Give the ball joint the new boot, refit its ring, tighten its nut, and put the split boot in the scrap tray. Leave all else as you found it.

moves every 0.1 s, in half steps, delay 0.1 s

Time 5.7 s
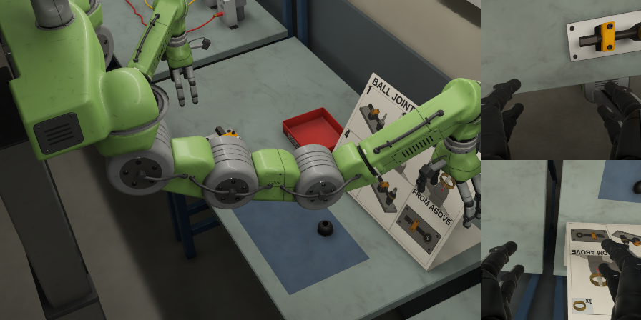C542 R583752487500600500443500582115t518434647i518565647m482565647r482435647e512718473 L438769625499600500520500402111t518565648i518438648m482438648r482562648e404733562

R448508538500476500500t500506500i500497499m500497499r500503499 L501500516499532498500t500498499i500500498m500500498r500500498
R451508539500476500500t500507500i500496500m500496500r500504500 L502500518501534497500t500489500i500511500m500511500r500489500
R452510540500474500500i500496500m500496500r500504500 L502500518502534499500t500496499i500497498m500497498r500503498
R454510539501474502500t500502500i500495500m500495500r500505500 L504500517500536500500t500499500i500501500m500501500r500499500
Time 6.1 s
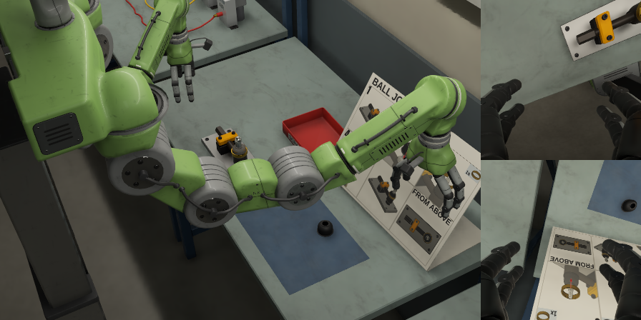C542 R573755495501600500429501571103t518442646i518561647m482561647r482439647e503721476 L438769629500600500495500400096t518556648i518444648m482444648r482556648e405734565

R453512537499474503500t500503500i500493500m500493500r500507500 L504500517500536500500t500491500i500514500m500514500r500486500
R449512540499474503500t500507500i500495500m500495500r500505500 L504500517502536499500t500500499i500500499m500500499r500500499
R447514539500472500500t500509500i500494500m500494500r500505500 L504502517502538499500t500493500i500510500m500510500r500490500
R448514538500472500500t500507500i500495500m500495500r500505500 L502500518500538500500t500503499i500494499m500494499r500506499
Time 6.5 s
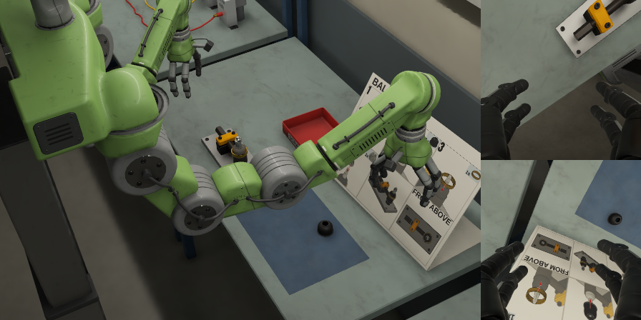C542 R564757503500600500418500558092t518447647i518555647m482555647r482445647e497722479 L440769633500600500472500404090t518554647i518448648m482448648r482552648e406734568

R449516540501472502500t500506500i500493500m500493500r500507500 L502500518500538500500t500501500i500499499m500499499r500501499
R451514539501474502500t500505500r500505500 L502500518500536500500t500500499i500501499m500501499r500499499
R453514537501474502500t500505500i500495500m500495500r500505500 L505500518502536499500i500500499m500500499r500500499
R453514537500474500500t500499500i500495500m500495500r500505500 L504500517502536499500
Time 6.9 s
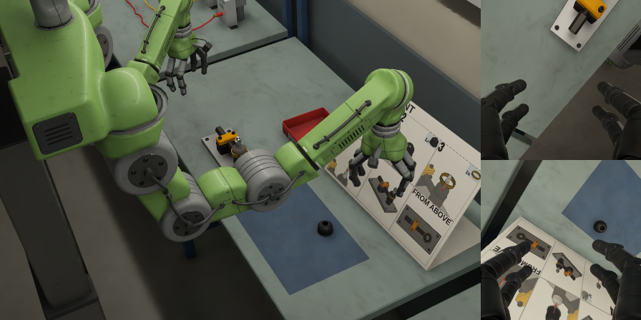C542 R553761513500600500407500538076t518455647i518548647m482548647r482452647e487726482 L441770637500600500444500417089t518553646i518448647m482448647r482552647e409735573

R453514537500474500500t500499500m500495500r500505500 L504500517500536500500
R455512534500476500500t500500501i500497500m500497500 L503500515500534500500
R458512534501478502500t500502500 L503498515502532499500e506494513
R459512533501478502500t500511499i500483498m500483498r500517498 L504498514502530499500e505492511
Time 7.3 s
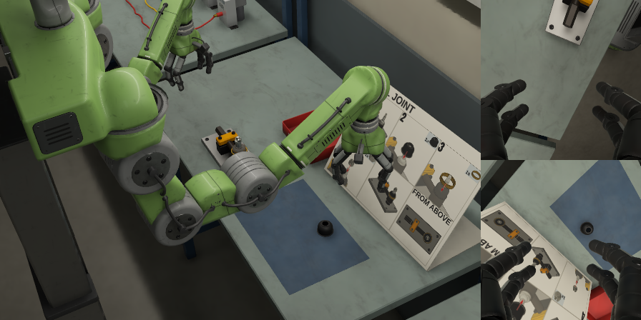C542 R545764520501600500403501523073t518455647i518544647m482543647r482456647e482729483 L441770641500600500427500432089t518553646i518447646m482447646r482553646e410735576

R458512531501478502500t500521497i500469494m500469494r500531494 L505498511500528500500e506492513
R461510528500480500500t500499500i500503500m500503500r500497500e489508505 L504500509500526500500e505496511
R467508526500482500500 L501500509502524499500e504496509
R469510522500484500500 L501498509502522499500e504496509
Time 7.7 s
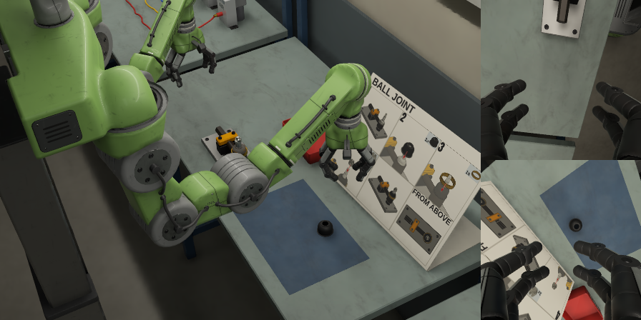C542 R536766528500600500400500506058t518461647i518535646m482535646r482465646e477731486 L442771644500600500413500450089t518553646i518447646m482447646r482553646e411733579

R476508518500488500500 L502498506500518500500e505496508
R485504510501492502500 L501498502500512500500
hold
hold
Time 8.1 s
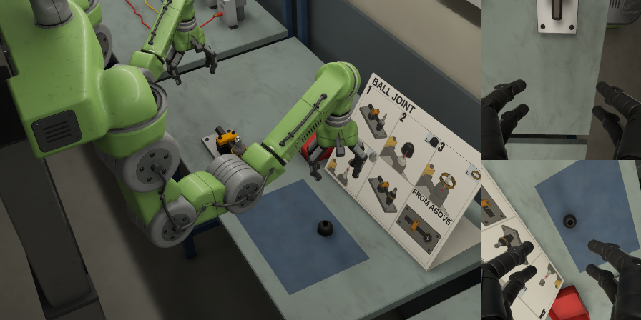C542 R533768531500600500400500500069t518457647i518543646m482543646r482457646e475732487 L443771645500600499409500458089t518553646i518447646m482447646r482553646e411732580

hold
hold
hold
R497496495 L498496497
hold
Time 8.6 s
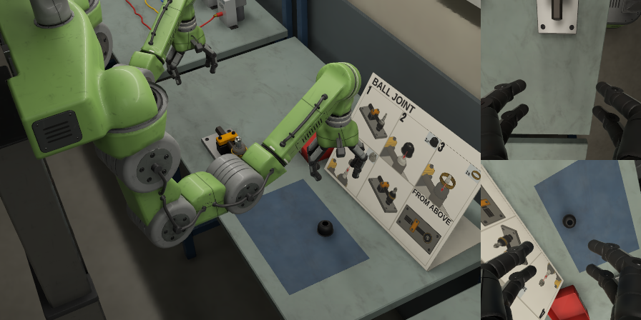C542 R533768531500600500400500500070t518457647i518543646m482543646r482457646e475732486 L443771645500600500409500458089t518553646i518447646m482447646r482553646e411733580

hold
hold
R488500508499498498500t500502500i500497500m500497500r500503500
R474502519499494498500t500509499i500487499m500487499r500513499e488500508
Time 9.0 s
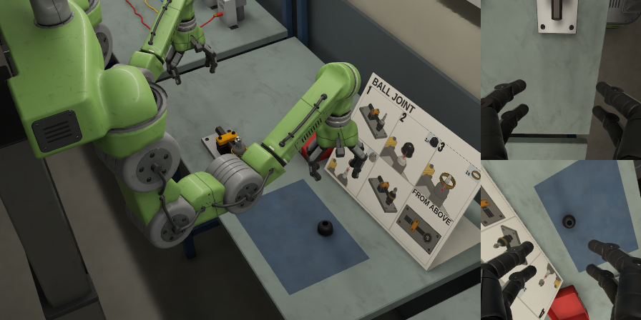C542 R532767530500600500400500500070t518457647i518543646m482543646r482457646e475732486 L443770645500600500409500458089t518553646i518447646m482447646r482553646e411732580

R462504527500492500500t500502500i500498500m500498500r500502500e480496506 L498498497e501502502
R458506531500490500500t500505500i500496500m500496500r500504500 Le502502499
R454508536500488500500t500510499i500487498m500487498r500513498
R452506543502488499500t500502500i500498500m500498500r500502500
